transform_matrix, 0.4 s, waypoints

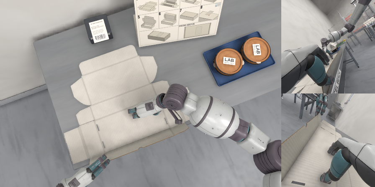R 790 -52 22, 1 0 -100, 15 99 1, 90, tips 21 3 153, 30 113 154, 6 114 154. L 628 222 77, 23 -59 -78, -29 72 -63, 62, tips 21 -17 153, 30 -99 155, 6 -99 154. Base. Camera 706 6 1079, 17 -6 -98, -33 -94 0
right matrix: -0.989 0.146 0.015 0.790 0.146 0.989 0.003 -0.052 -0.014 0.006 -1.000 0.022; gripper: 0.090; thumb: 0.021 0.003 0.153; index: 0.030 0.113 0.154; middle: 0.006 0.114 0.154
left matrix: -0.932 -0.286 0.225 0.628 -0.364 0.721 -0.590 0.222 0.006 -0.631 -0.776 0.077; gripper: 0.062; thumb: 0.021 -0.017 0.153; index: 0.030 -0.099 0.155; middle: 0.006 -0.099 0.154
base: 0.000 0.000 0.000

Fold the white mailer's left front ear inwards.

right matrix: -0.990 0.142 0.018 0.789 0.142 0.990 -0.007 -0.054 -0.019 -0.005 -1.000 0.009; gripper: 0.092; thumb: 0.022 0.003 0.153; index: 0.030 0.114 0.154
left matrix: -0.943 -0.235 0.235 0.686 -0.332 0.654 -0.680 0.220 0.006 -0.719 -0.695 0.091; thumb: 0.022 -0.017 0.153; index: 0.030 -0.098 0.154; middle: 0.006 -0.100 0.154
